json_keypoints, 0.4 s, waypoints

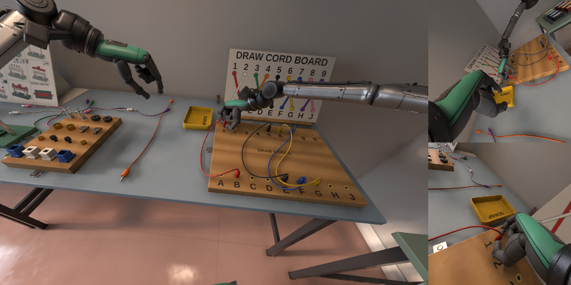R 650 -164 826, -7 29 -95, 92 40 6, 5, tips 19 31 107, 18 58 109, 7 45 63, -10 43 56, -22 42 51. L 625 67 984, 3 -30 -95, -10 95 -30, 12, tips 15 -28 124, 15 -66 126, 6 -43 74, -10 -40 66, -22 -39 60. Base. Camera 215 -18 1163, 70 -18 -69, -19 -98 6
{"right": {"points": [658.1, -198.3, 940.5, 638.7, -168.5, 825.2, 661.9, -158.5, 826.7], "thumb": [19.0, 31.2, 106.8], "index": [18.4, 57.9, 108.8], "middle": [6.6, 45.0, 62.8], "ring": [-10.3, 43.2, 56.0], "little": [-21.8, 41.5, 50.7]}, "left": {"points": [620.7, 103.2, 1097.9, 623.4, 82.4, 978.7, 626.5, 51.6, 988.5], "thumb": [15.2, -27.5, 124.5], "index": [15.2, -66.4, 125.7], "middle": [6.4, -43.5, 74.3], "ring": [-10.2, -40.4, 65.6], "little": [-21.6, -39.0, 59.5]}, "base": [0.0, 0.0, 0.000]}

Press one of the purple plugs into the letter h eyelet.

{"right": {"points": [664.4, -213.7, 963.6, 640.5, -185.8, 848.0, 673.0, -171.7, 850.1], "thumb": [17.8, 25.7, 106.5], "index": [17.4, 67.6, 107.8], "middle": [6.6, 43.0, 72.2], "ring": [-10.2, 41.9, 60.2], "little": [-21.9, 40.2, 54.9]}, "left": {"points": [620.5, 103.2, 1098.1, 623.1, 82.4, 978.9, 626.3, 51.7, 988.7], "thumb": [15.0, -27.9, 124.9], "index": [15.1, -66.1, 125.6], "middle": [6.2, -43.8, 73.7], "ring": [-10.2, -40.5, 65.1], "little": [-21.1, -39.4, 58.7]}, "base": [-0.1, -0.1, 0.000]}
